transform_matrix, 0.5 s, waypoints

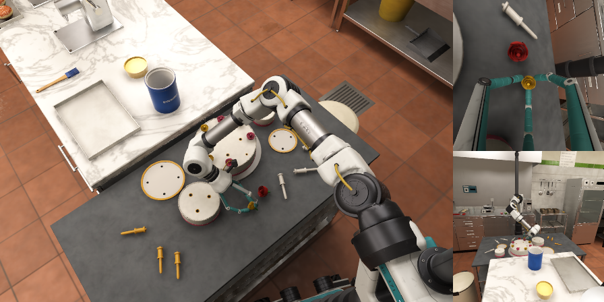R 208 -439 25, -55 43 -71, 25 90 35, 28, tips 0 -20 200, 18 10 199, -18 10 199. Base. Camera 398 22 1258, -12 -50 -86, -96 28 -3
matrix: -0.793 0.255 -0.554 0.208 -0.014 0.900 0.435 -0.439 0.609 0.353 -0.710 0.025; gripper: 0.028; thumb: 0.000 -0.020 0.200; index: 0.018 0.010 0.199; middle: -0.018 0.010 0.199
base: 0.000 0.000 0.000

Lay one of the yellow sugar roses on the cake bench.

matrix: -0.794 0.251 -0.554 0.207 -0.018 0.900 0.435 -0.440 0.608 0.355 -0.710 0.029; gripper: 0.029; thumb: 0.000 -0.021 0.199; index: 0.019 0.010 0.199; middle: -0.019 0.010 0.199
base: 0.000 0.000 -0.001
